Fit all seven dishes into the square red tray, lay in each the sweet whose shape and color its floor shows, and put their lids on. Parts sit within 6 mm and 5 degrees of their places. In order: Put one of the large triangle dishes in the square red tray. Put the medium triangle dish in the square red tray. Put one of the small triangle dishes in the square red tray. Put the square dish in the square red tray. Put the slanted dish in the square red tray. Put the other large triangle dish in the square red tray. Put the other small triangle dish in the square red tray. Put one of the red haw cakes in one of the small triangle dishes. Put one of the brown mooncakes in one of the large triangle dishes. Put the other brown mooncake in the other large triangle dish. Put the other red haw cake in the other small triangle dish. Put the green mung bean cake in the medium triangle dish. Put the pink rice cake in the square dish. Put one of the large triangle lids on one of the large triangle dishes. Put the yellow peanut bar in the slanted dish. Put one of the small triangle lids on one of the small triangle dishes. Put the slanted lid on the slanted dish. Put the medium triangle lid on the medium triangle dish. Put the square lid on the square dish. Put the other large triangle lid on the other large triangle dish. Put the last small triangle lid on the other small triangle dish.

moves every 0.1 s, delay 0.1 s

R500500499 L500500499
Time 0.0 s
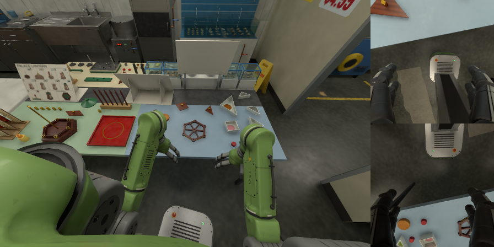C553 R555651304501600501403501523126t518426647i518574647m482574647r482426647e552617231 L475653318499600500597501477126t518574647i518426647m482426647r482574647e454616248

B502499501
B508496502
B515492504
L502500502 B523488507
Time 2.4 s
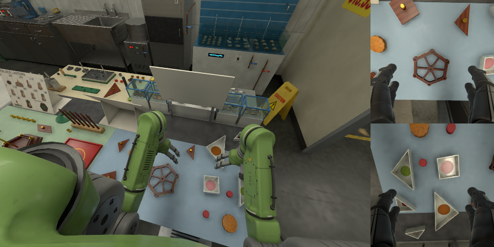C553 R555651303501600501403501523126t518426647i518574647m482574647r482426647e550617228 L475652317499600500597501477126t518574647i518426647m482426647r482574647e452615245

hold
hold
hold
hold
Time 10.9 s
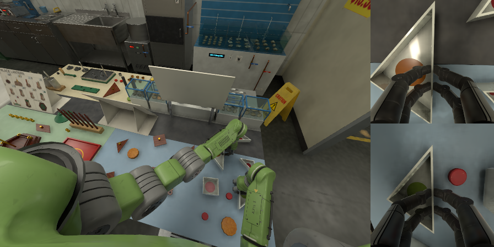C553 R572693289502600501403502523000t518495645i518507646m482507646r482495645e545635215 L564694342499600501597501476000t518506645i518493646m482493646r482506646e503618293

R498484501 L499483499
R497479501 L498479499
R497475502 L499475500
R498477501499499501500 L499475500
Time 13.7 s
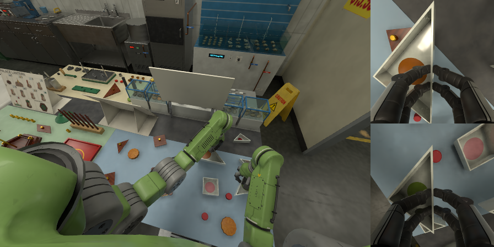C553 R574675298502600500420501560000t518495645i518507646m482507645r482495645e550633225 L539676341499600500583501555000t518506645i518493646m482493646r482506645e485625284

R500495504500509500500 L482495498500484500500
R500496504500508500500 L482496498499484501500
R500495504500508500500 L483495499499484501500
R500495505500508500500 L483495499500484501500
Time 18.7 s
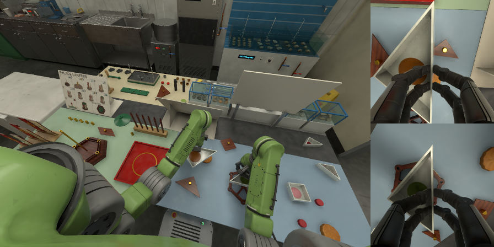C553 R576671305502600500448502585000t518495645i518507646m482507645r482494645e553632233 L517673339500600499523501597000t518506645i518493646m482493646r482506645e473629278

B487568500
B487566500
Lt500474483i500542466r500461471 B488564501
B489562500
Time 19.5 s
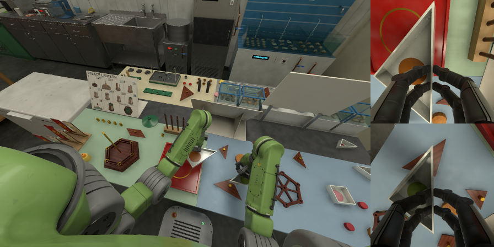C553 R576671305502600499448502585000t518495645i518507646m482507645r482494645e556632233 L517673339500600499523501597000t518506645i518493646m482493646r482506645e477629277

B492543500
B493539500
B494533500
B495529500
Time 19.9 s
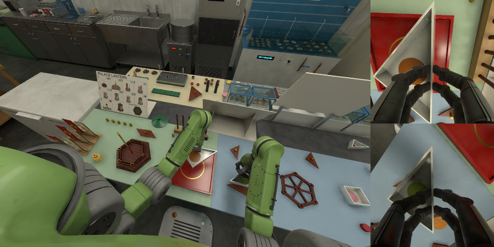C553 R576671305502600499448502585000t518495645i518507646m482507645r482494645e554632233 L517673339500600499523501597000t518506645i518493646m482493646r482506645e474629278

B496524500
B497518500
B497512500
B498507500
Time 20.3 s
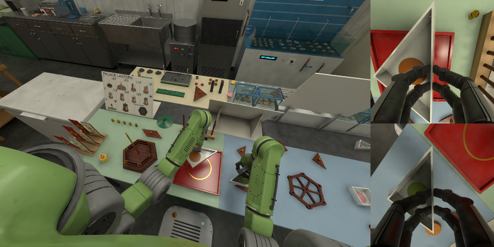C553 R576671305502600499448502585000t518495645i518507646m482507645r482494645e554632233 L517673339500600499523501597000t518506645i518493646m482493646r482506645e474629277

hold
hold
hold
hold
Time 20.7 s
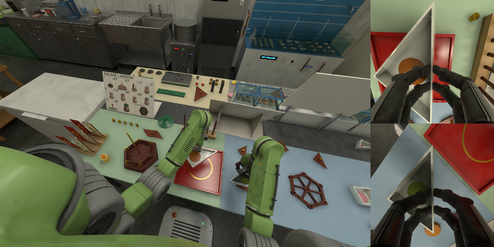C553 R576671306502600500448501585000t518495645i518507646m482507645r482494645e552632233 L517673339499600499523501597000t518506645i518493646m482493646r482506645e473629278

hold
hold
Ri500458466r500537473
hold
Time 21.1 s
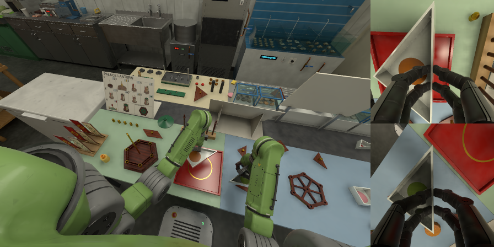C553 R576671305502600500448502585000t518495645i518507646m482507645r482494645e553632233 L517673339499600499523501597000t518506645i518493646m482493646r482506645e473629278

hold
L503501502499500500500
L506503505498500500500
L510507509497500501500
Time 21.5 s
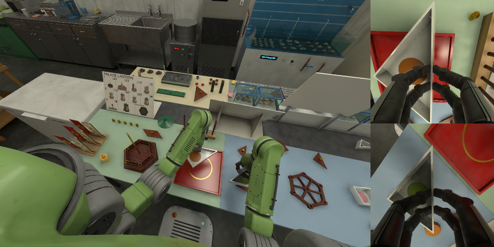C553 R576671306502600500448501585000t518495645i518507646m482507645r482494646e553632233 L518674341499600498523502597000t518506645i518493646m482493646r482506645e474629280

L514510512496500501500
L517511513496500501500
L517511513496501500500
L516513512495501500500
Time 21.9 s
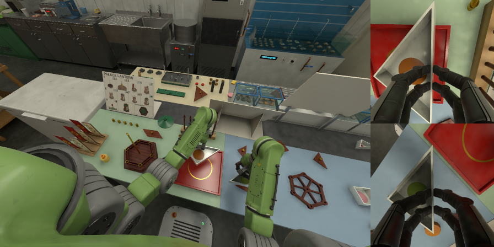C553 R576671305502600500448502585000t518495645i518507646m482507645r482494645e553632233 L524679346497600492524509597000t518506645i518493646m482493646r482506645e481627288

L515515512495500501500
L512517509
L508519505
L503517502500500499500
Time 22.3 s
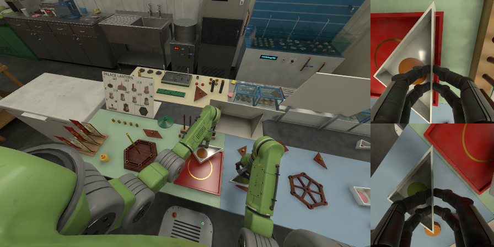C553 R576671305502600500448502585000t518495645i518507646m482507645r482494646e552632233 L530687350496599487524514596000t518506645i518493646m482493646r482506645e486625294

L500511500
L499504499
hold
L499499499
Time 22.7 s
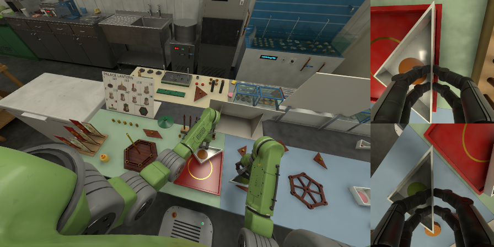C553 R576671305502600500448502585000t518495645i518507646m482507645r482494645e553632233 L530690350497599487524514596000t518506645i518493646m482493646r482506645e486626295

hold
L499499499
L499500498
L499502498
L499504498
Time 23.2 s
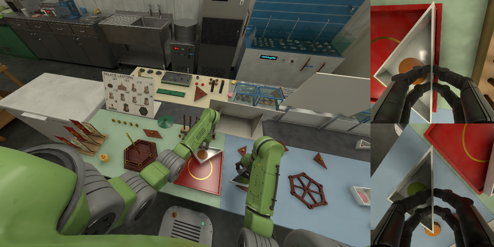C553 R576671305502600500448502585000t518495645i518507646m482507645r482494646e552632233 L530691350497599487524514596000t518506645i518493646m482493646r482506645e486627294

L499506498
L499507498
L499507499
L499505499
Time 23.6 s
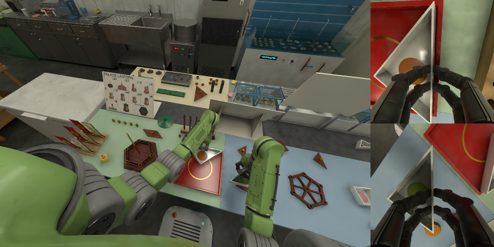C553 R576671305502600500448502585000t518495645i518507646m482507645r482494646e553632233 L530694350497599487524514596000t518506645i518493646m482493646r482506645e486627294

L500502500
hold
L499501499
Lt500474484i500542465m500542466
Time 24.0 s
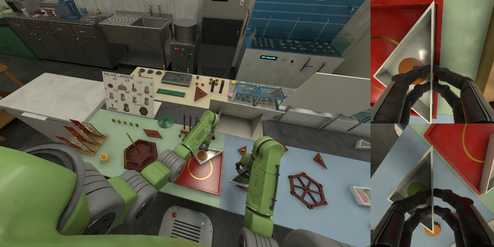C553 R576671306502600500448501585000t518495645i518507646m482507645r482494646e553632233 L530695350497599487524513596000t518506645i518493646m482493646r482506645e486627295

hold
L499501499500501500500t500480489i500534476m500534477r500469480
L499500499t500493497i500513494m500513494r500488495
L499499499t500501500i500500501m500499500r500500501
Lt500501500i500499500m500499500r500501500
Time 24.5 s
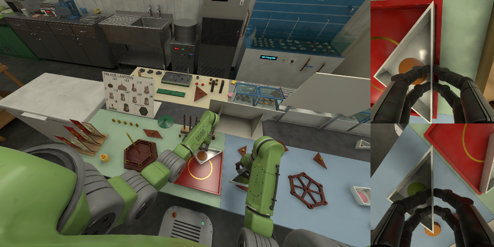C553 R576671305502600500448501585000t518495645i518507646m482507645r482494646e553632233 L530695350496599487525513596000t518507646i518492647m482492646r482507646e486627295

Lt500502499i500499499m500499499r500501499
Lt500502499i500499499m500499499r500502499
Lt500506500i500495500m500494500r500506500
Lt500508501i500492500m500492500r500509500
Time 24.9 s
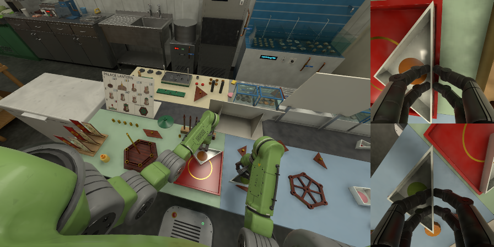C553 R576671305502600500448502585000t518495645i518507646m482507645r482494646e553632233 L530695350496599487525514596005t518510645i518489646m482489646r482510646e486627294

Li500493500
Li500496500r500504501
Lt500501501
Rr500537474 Lm500500501
hold
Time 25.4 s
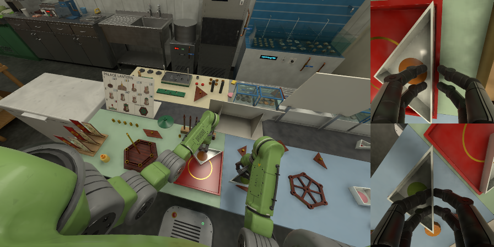C553 R576671305502600500448501585000t518495645i518507646m482507645r482494646e553632233 L530695350496599487525514596018t518517647i518483646m482483646r482517647e486627294

Re500499501 Le500505500
hold
R496499499 L499496499
R492499499 L499491499
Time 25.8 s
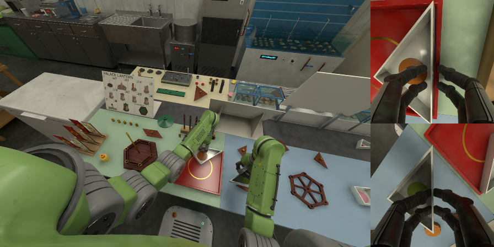C553 R575670305502600500448501585000t518495645i518507646m482507645r482494646e552631233 L530693350497599487525514596018t518516647i518483646m482483647r482517647e486628294

R485502499e499498496 L499485498
R479503499 L498478497e499497499
R474504498 L492474496
R471505498 L483476494
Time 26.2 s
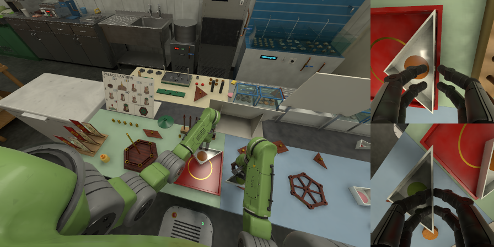C553 R568672305502600499448502585000t518495645i518507646m482507645r482494646e552632231 L529686349497599487525513596018t518516647i518483646m482483647r482517647e485627293

R469504500 L474479492501498500500
R468505499499499500500 L465486490502497500500
R468505499 L459490489502497500500
R467505499 L457492488502498500500
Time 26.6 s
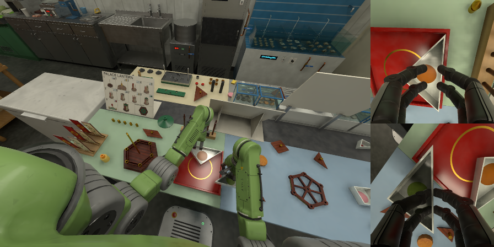C553 R555674305503600499447503585000t518495645i518507646m482507645r482494646e552634230 L516679346498600490522510597018t518516647i518483646m482483647r482517647e476630286

R468505499 L456492487501498500500
R470506499e500502502 L456492487501497500500
R474508499499500501500 L456491488501497501500
R479509499 L456491488502498501500
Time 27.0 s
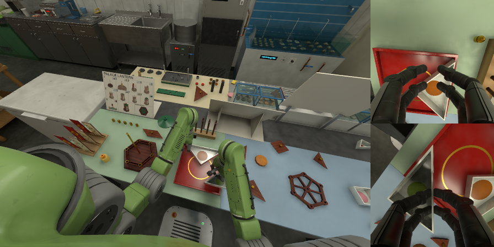C553 R543678305503600498447503585000t518495645i518507646m482507645r482494646e552636230 L498676341499600493518507598018t518516647i518483646m482483647r482517647e467631276

R485510499 L457492488502498501500
R489510499 L456491488502497501500
R493512499 L456492488501497500500
R497513499 L457493488501498500500
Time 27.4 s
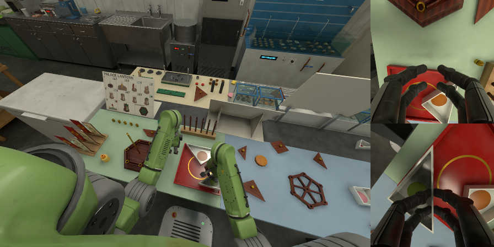C553 R538683305503600498447503585000t518495645i518507646m482507645r482494646e552639231 L480672336500600496515504599018t518516647i518483646m482483647r482517647e460631266

R499513499 L460494489502498501500
R500511499 L465494490502498501500
R500508499 L473495492501498501500
R501505499 L482496494
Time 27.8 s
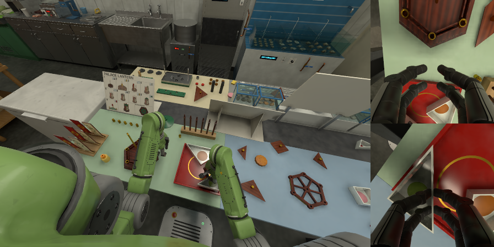C553 R538688305502600498447503585000t518495645i518507646m482507645r482494646e553641230 L466670333500600499512501599018t518516647i518483646m482483647r482517647e457630259

L491498496
R500500499 L496499498
L499499499
hold
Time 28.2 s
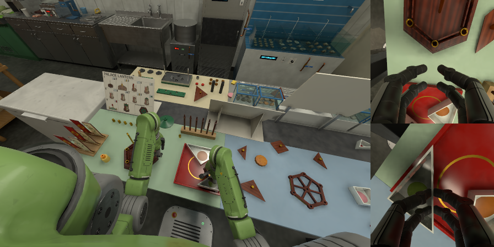C553 R537689305502600498447503585000t518495645i518507646m482507645r482494646e553641230 L463669332500600499512501599018t518516647i518483646m482483647r482517647e457629258

hold
hold
R501499499
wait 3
R500500498
R500502498
